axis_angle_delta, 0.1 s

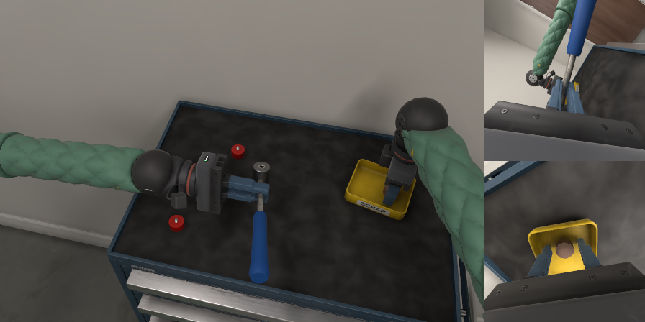R 829 -479 26, -1 0 -100, -100 3 1, 50. L 642 -244 138, 14 -99 0, -22 -3 -97, 10. Camera 177 -386 817, 59 23 -77, 36 -93 0

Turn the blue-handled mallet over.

right position: 0.0 0.0 0.5; rotation: -0.49 -0.87 -0.03 0.1
left position: 0.2 0.0 0.7; rotation: -0.16 0.99 0.00 9.7; gripper: 0.0
